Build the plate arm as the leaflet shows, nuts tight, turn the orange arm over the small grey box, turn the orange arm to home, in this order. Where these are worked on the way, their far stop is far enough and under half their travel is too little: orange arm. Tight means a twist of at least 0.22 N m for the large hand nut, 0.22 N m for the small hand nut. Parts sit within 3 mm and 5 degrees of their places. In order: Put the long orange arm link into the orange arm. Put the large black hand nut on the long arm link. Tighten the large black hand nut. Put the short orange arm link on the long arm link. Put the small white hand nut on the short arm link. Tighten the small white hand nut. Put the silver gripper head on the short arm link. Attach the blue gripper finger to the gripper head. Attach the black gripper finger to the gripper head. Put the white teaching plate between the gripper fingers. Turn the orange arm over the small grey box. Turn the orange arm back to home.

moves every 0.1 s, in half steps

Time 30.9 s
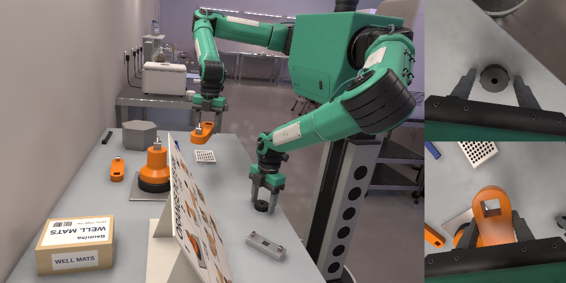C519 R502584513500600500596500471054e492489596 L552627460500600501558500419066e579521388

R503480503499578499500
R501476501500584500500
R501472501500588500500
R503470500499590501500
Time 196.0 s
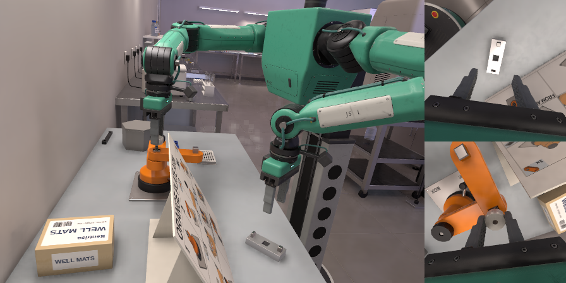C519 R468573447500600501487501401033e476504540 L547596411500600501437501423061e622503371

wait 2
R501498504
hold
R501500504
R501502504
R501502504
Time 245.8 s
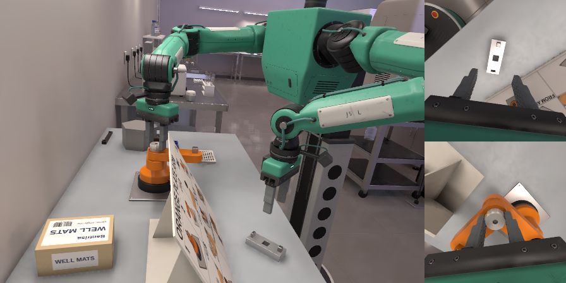C519 R467578448501600502416500554033e477508539 L547596410500600501437501422061e622503371

R501498501500582500500
R501498501500582500500
R503498503500584500500
R503498503500584500500
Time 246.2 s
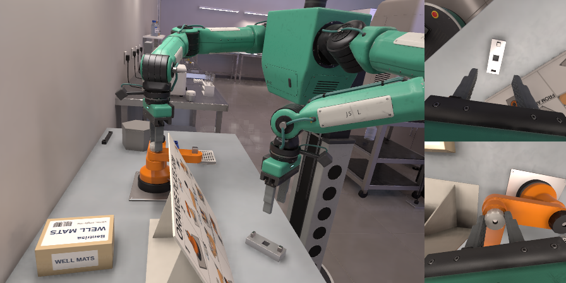C519 R467578448501600501461500592033e477508539 L547596411500600501437501423061e622503371

R503498503500582500500
R503498503500582500500
R503498503500582500500
R501498504500582500500
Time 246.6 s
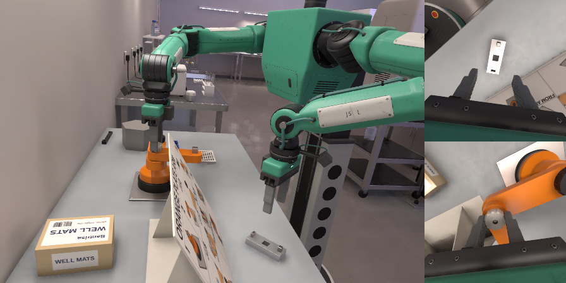C519 R467578448502600500520500598033e476508540 L547596411500600501437501423061e622503371

R501498504500582500500
R501498504500584500500
R500498503500584500500
R501498501500582500500
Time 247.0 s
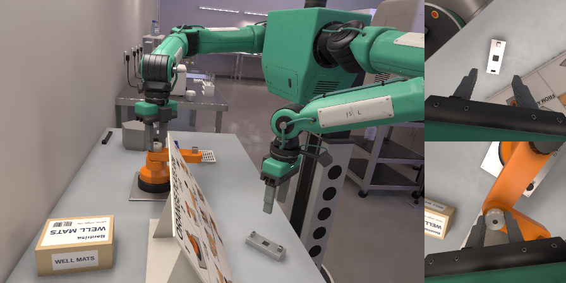C519 R467578448501600499572500570033e476508540 L547596411500600501437501422061e622503371

R501498501500564500500
R503498503500532500500
hold
hold
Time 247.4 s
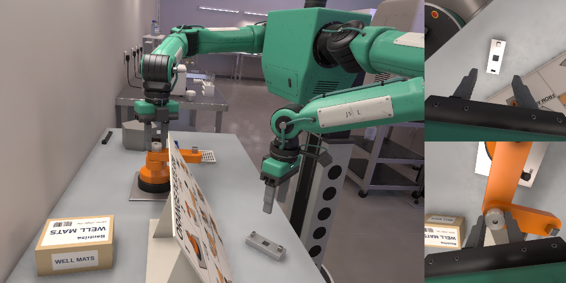C519 R467578448501600499585500553033e476508540 L547596411500600501437501423061e622503371

R503498503500500500518
hold
hold
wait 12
R501498504501500501500
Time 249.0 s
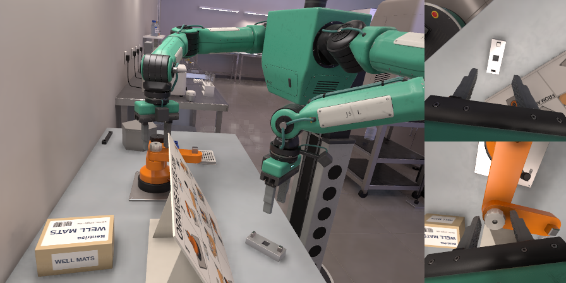C519 R467578448501600499585500553051e476508540 L547596411500600501437501423061e622503371

hold
hold
R500496503501500501500
hold
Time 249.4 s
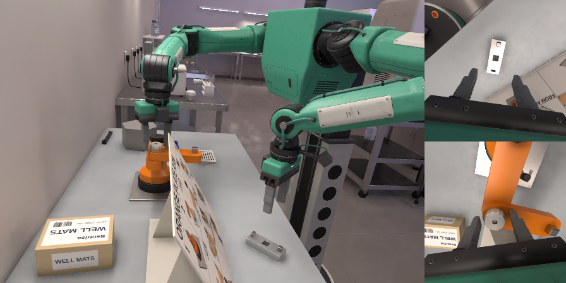C519 R467578448500600500585500553051e476508540 L547596411500600501437501423061e622503371

R501498504
hold
hold
hold
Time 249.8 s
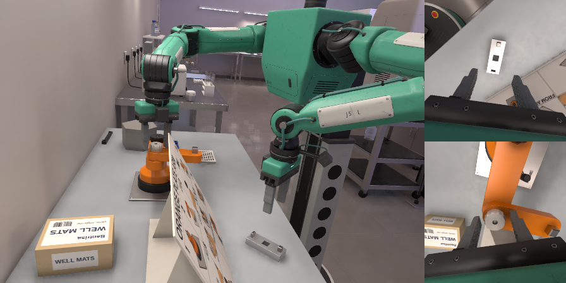C519 R467578448500600500585500553051e476508540 L547596411500600501437501423061e622503371

R503498503500486500500
R501498501500462500500
R501498501500444500500
R503498503500436500500
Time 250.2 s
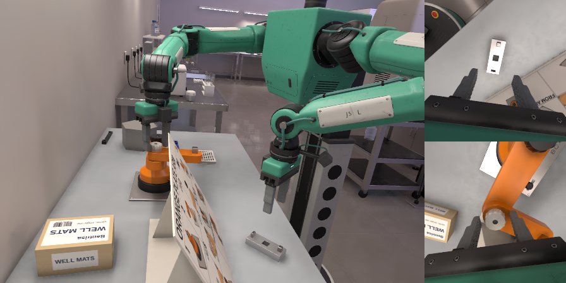C519 R467578448500600500566500575051e476508539 L547596411500600501437501423061e622503371

R503498503500436500500
R501496504499436501500
R501496504499436501500
R501498504500436500500
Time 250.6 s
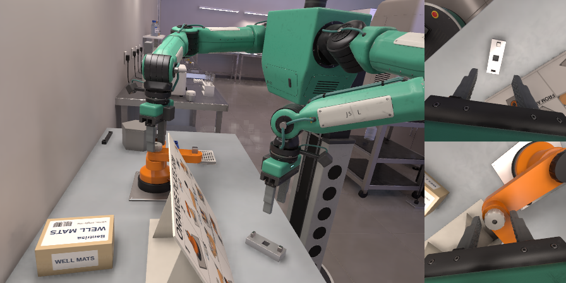C519 R467578448500600500525500597051e476507540 L547596411500600501437501423061e622503371

R501498501500436500500
R501498501500436500500
R501498501500436500500
R503498503500436500500
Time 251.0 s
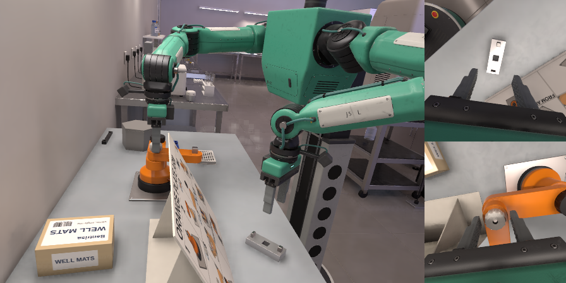C519 R467578448500600500479500598051e476508539 L547596411500600501437501423061e622503371

R503498503500436500500
R501498504500438500500
R501498504500438500500
R500498503500436500500
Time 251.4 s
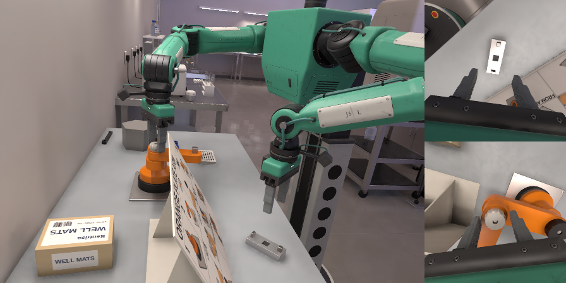C519 R467578448500600501438499578051e476508539 L547596411500600501437501423061e622503371

R501498501500436500500
R501498501500436500500
R503498503500436500500
R501496504499436499500
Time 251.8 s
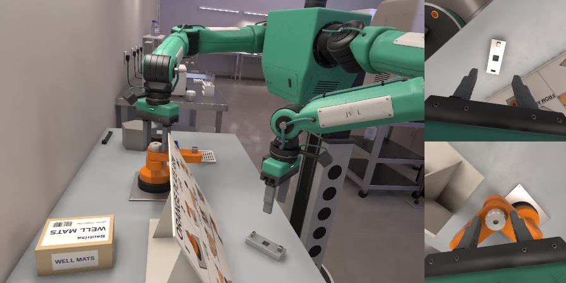C519 R467578447500600501409499542051e476508539 L547596411500600501437501423061e622503371

R501496504499436499500
R501498504500436500500
R503498503500436500500
R501498501500436500500
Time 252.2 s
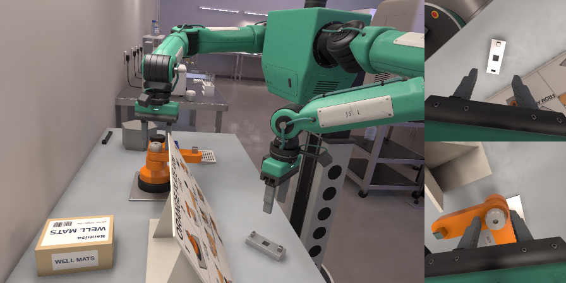C519 R467578448500600500400500496051e476507539 L547596411500600501437501423061e622503371

R501498501500436500500
R503498503500436500500
R503498503500438500500
R501498504500452500500
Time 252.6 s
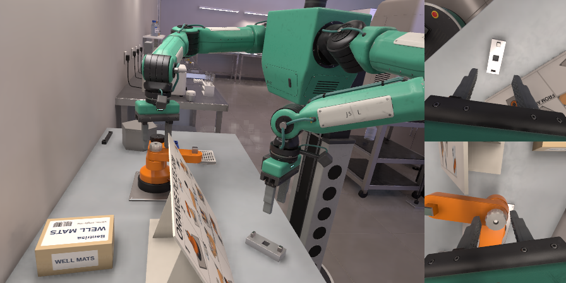C519 R467578447500600501412500453051e476507539 L547596411500600501437501423061e622503371

R500498503500474500500
hold
hold
hold
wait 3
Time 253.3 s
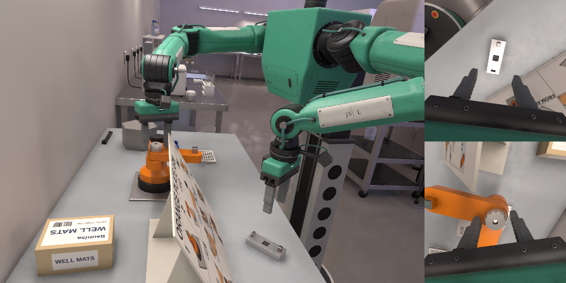C519 R467578447500600501415500447051e476507539 L547596411500600501437501423061e622503371

R503498503499500501495
hold
R501496504500500500495
hold
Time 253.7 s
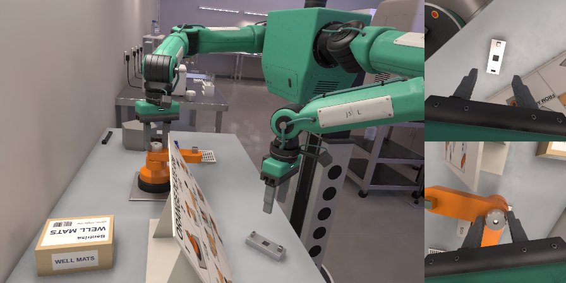C519 R467578448500600500415500447041e476507539 L547596411500600501437501423061e622503371

R503498503499500499495
hold
R501498504500500500495
hold
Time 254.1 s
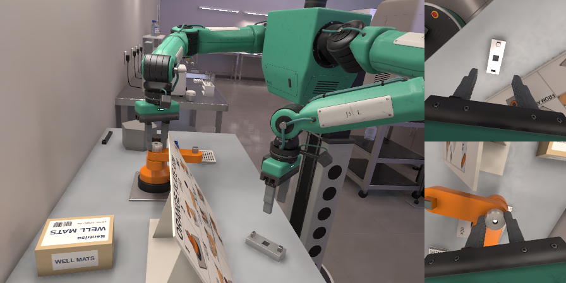C519 R467578447500600500415500447033e476508540 L547596411500600501437501423061e622503371

R500498503500500500495
hold
hold
hold
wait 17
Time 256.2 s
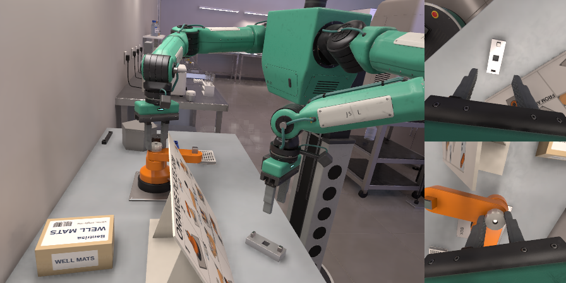C519 R467578447500600500415500447033e476508540 L547596411500600501437501423061e622503371

R503498503500518500500
R503498503500550500500
R503498503500574500500
R503498503500582500500
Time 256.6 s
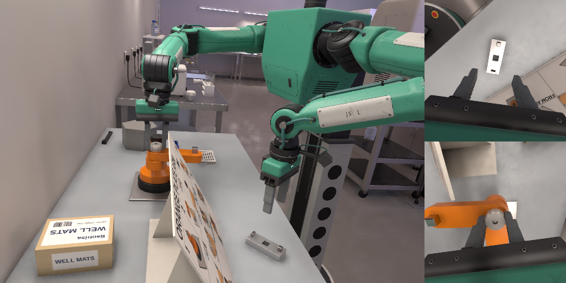C519 R467578447500600500402500483033e476508540 L547596411500600501437501423061e622503371

R503498503500582500500
R503498503500582500500
R503498503500582500500
R503498503500582500500
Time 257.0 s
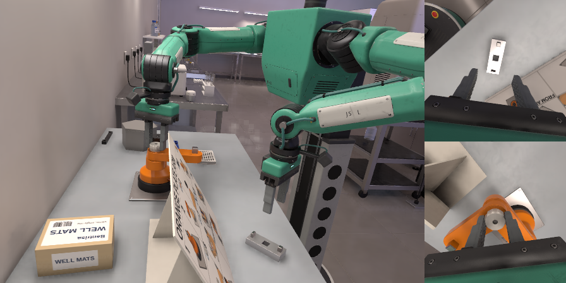C519 R467578448500600500409500541033e476508540 L547596411500600501437501423061e622503371

R501498504500582500500
R501498504500584500500
R501498504500584500500
R503498503500582500500
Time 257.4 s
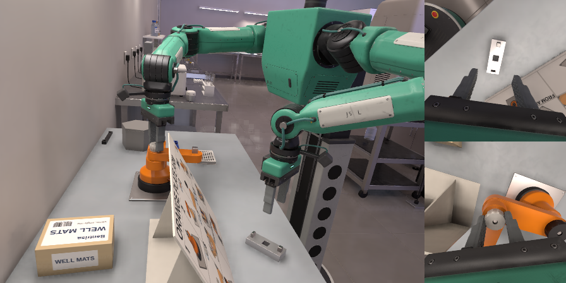C519 R467578448500600500448500585033e476508540 L547596410500600501437501422061e622503371

R503498503500582500500
R503498503500582500500
R503498503500582500500
R503498503500582500500
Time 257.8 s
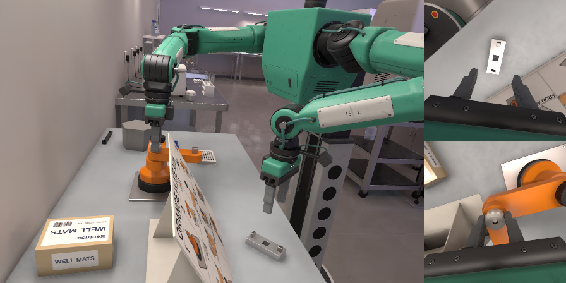C519 R467578448500600500505500600033e476508540 L547596411500600501437501423061e622503371

R503498503500582500500
R503498503500582500500
R501498504500584500500
R501498504500584500500
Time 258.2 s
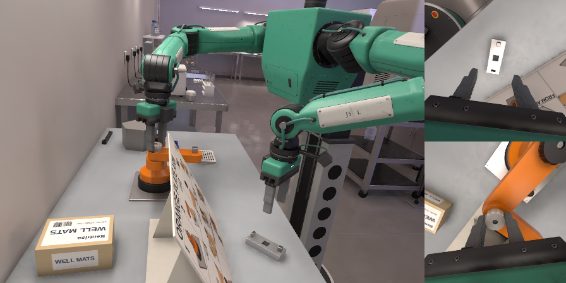C519 R467578448500600500560500580033e476508540 L547596411500600501437501423061e622503371

R501498504500582500500
R501498504500564500500
R503498503500534500500
hold
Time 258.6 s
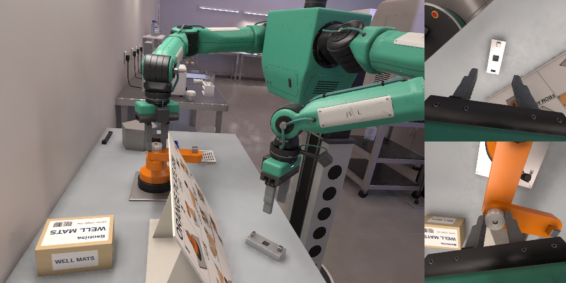C519 R467578448500600500585500552033e476508540 L547596411500600501437501423061e622503371

hold
R501498504500498500518
hold
hold
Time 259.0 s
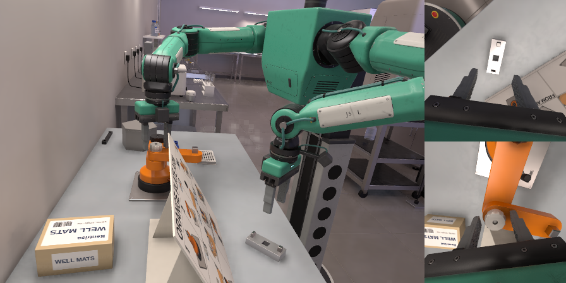C519 R467578448500600500585500553051e476508540 L547596411500600501437501423061e622503371

hold
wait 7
R503496503500500500495
hold
R501498501500500500495
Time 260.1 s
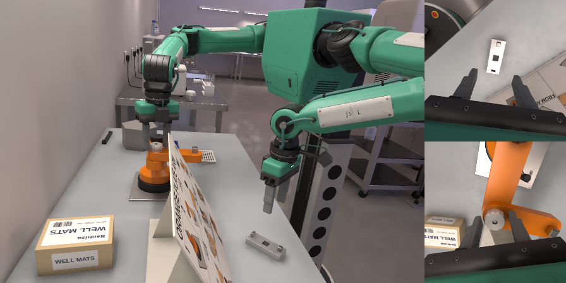C519 R467578448500600500585500553046e476508540 L547596411500600501437501423061e622503371

hold
R503498503500500500495
hold
R501498504500500500495
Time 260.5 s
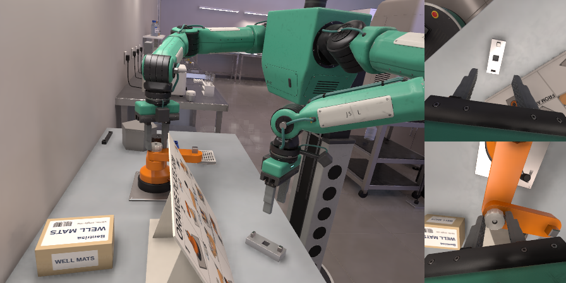C519 R467578448500600500585500553036e476508540 L547596411500600501437501423061e622503371

hold
R500498503500500500495
hold
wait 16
R503498503500500500518
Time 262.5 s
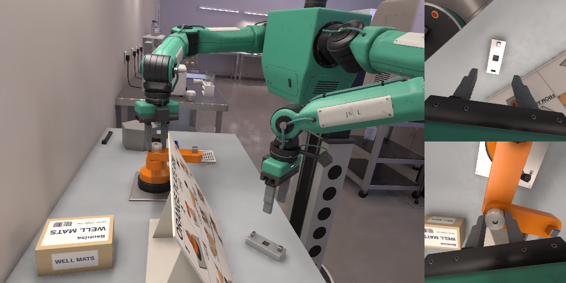C519 R467578448500600500585500553033e476508540 L547596411500600501437501423061e622503371

hold
hold
hold
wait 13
R500498503500486500500
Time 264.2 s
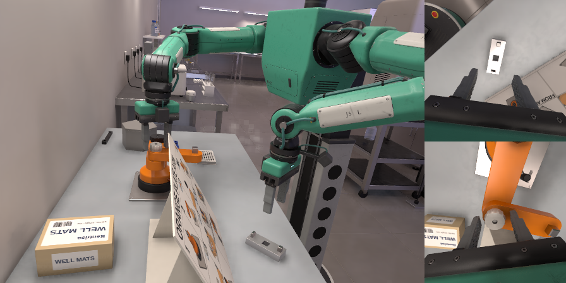C519 R467578448500600500585500553051e476508539 L547596411500600501437501423061e622503371

R500498503500462500500
R501498504500444500500
R503498503500436500500
R501498501500436500500
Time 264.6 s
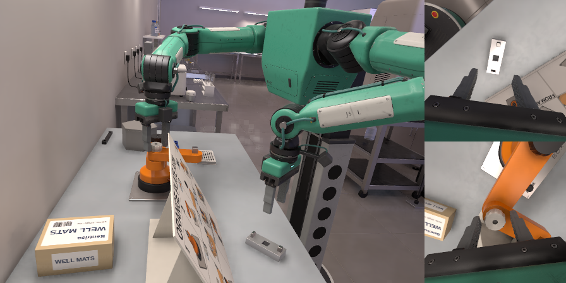C519 R467578448500600501561499579051e476508539 L547596411500600501437501423061e622503371

R501498501500436500500
R501498504500436500500
R501496504500436500500
R501496504499436499500
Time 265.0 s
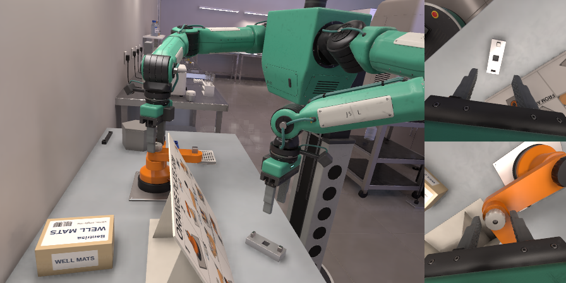C519 R467578448500600501519499598051e476508539 L547596411500600501437501423061e622503371

R503498503499436499500
R503498503499436501500
R501498501499436501500
R500498503500436500500
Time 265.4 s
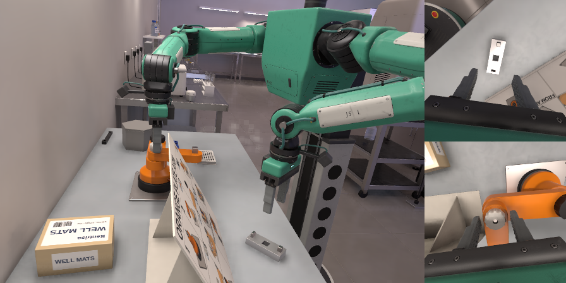C519 R467578448500600500473500596051e476508540 L547596411500600501437501423061e622503371

R503498503500438500500
R503498503500438500500
R503498503500436500500
R501498504500436500500
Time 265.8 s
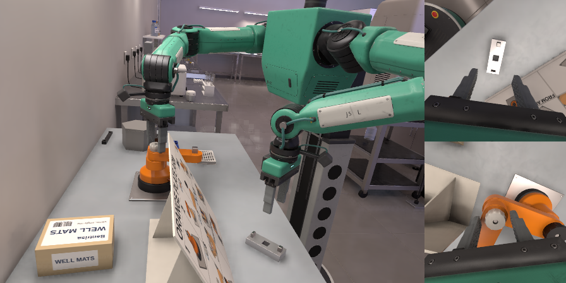C519 R467578448500600501433500574051e476508539 L547596411500600501437501423061e622503371

R500498503500436500500
R500498503500436500500
R503498503500436500500
R503498503500436500500
